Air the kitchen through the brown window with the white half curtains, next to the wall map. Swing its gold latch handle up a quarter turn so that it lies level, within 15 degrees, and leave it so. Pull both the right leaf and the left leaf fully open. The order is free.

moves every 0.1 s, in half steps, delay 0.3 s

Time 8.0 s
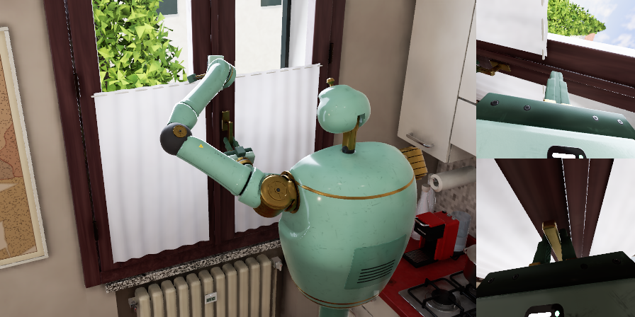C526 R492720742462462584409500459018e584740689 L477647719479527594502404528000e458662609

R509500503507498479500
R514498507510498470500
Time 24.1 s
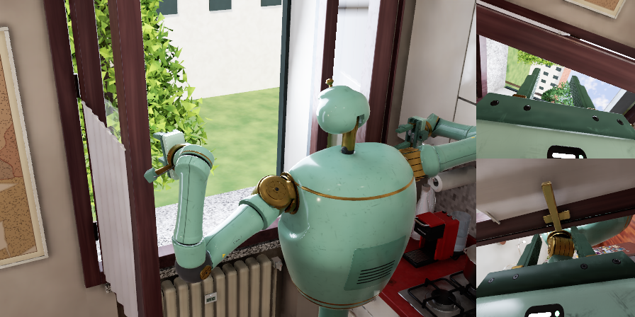C526 R642704703422500438500600500055e709692670 L453654576451520585483402513055e476715536

hold
hold
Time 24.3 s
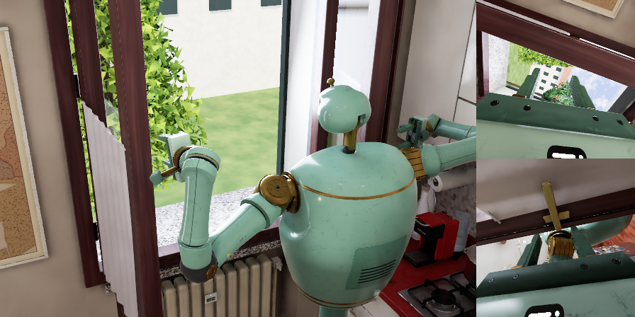C526 R642704703422500438500600500055e709692670 L455654574451520585483402514055e477714534

hold
hold
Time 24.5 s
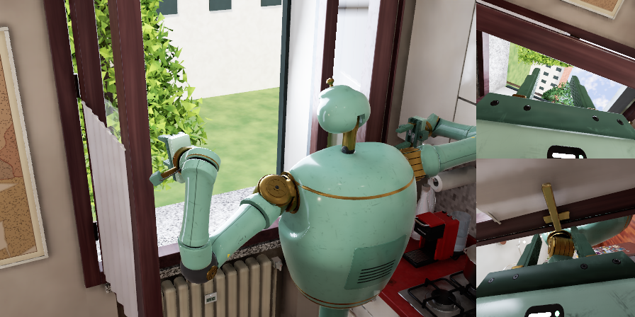C526 R642704703422500438500600500055e709692670 L454654574451520585483402513055e477715534

hold
hold
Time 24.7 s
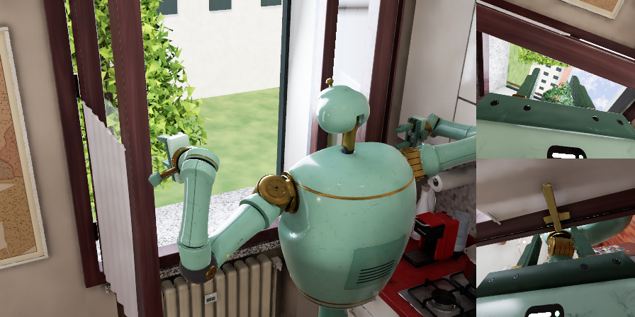C526 R642704703422500438500600500055e709692670 L455654574451520585483402513055e477715534

L496502499
hold
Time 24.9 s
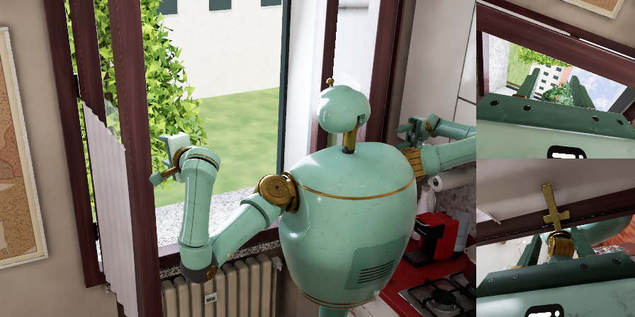C526 R642704703422500438500600500055e709692670 L455654574451520585483402514055e477715534

hold
hold
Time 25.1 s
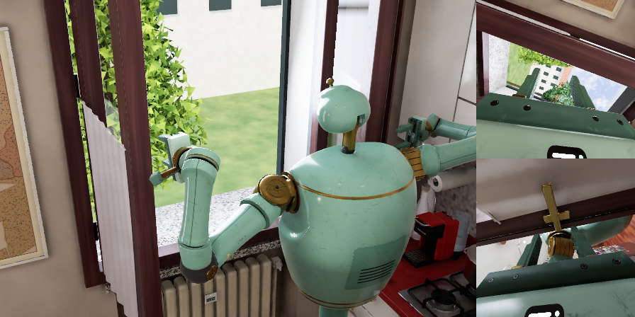C526 R642704703422500438500600500055e709692670 L454654574451520585483402514055e477715534

hold
hold
hold
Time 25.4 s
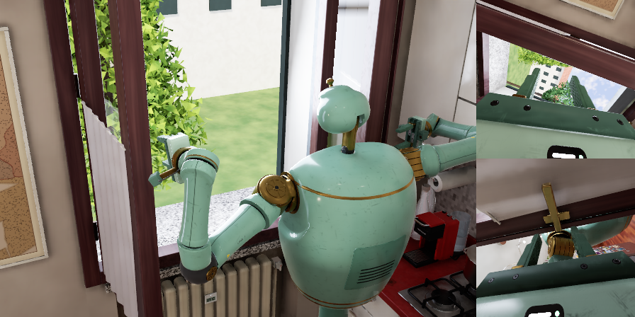C526 R642704703422500438500600500055e709692670 L454654574451520585483402513055e477715534

hold
hold
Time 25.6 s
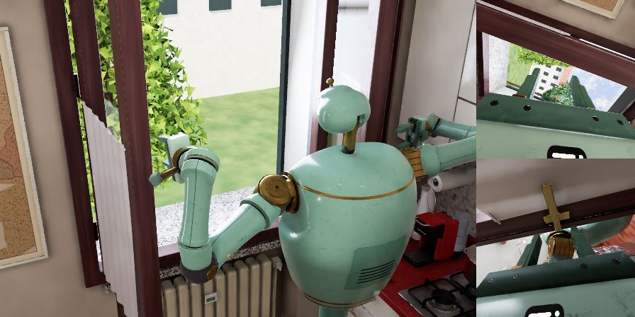C526 R642704703422500438500600500055e709692670 L454654574451520585483402513055e477715534

hold
hold
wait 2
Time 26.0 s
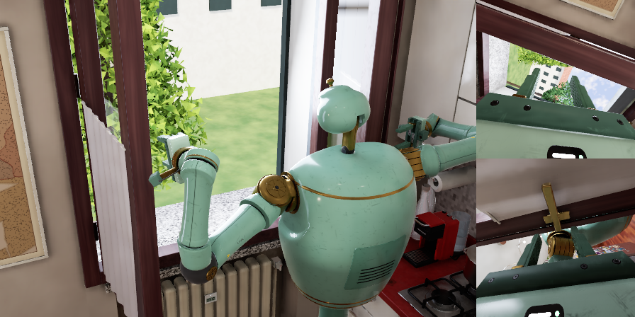C526 R642704703422500438500600500055e709692670 L454654574451520585483402513055e477715534

hold
hold
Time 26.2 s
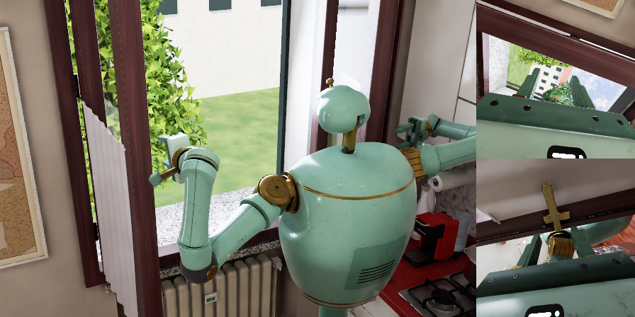C526 R642704703422500438500600500055e709692670 L454654574451520585483402513055e477715534

hold
hold
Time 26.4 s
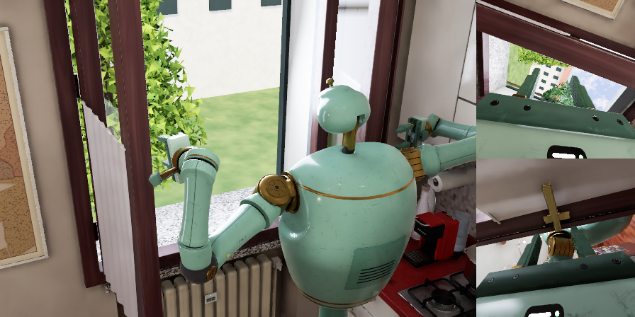C526 R642704703422500438500600500055e709692670 L454654574451520585483402513055e477715534

hold
hold
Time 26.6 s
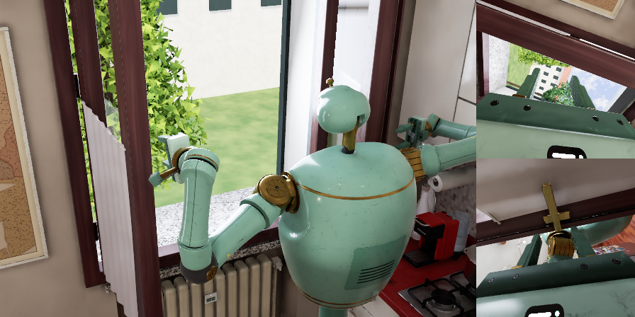C526 R642704703422500438500600500055e709692670 L454654574451520585483402513055e477715534

done
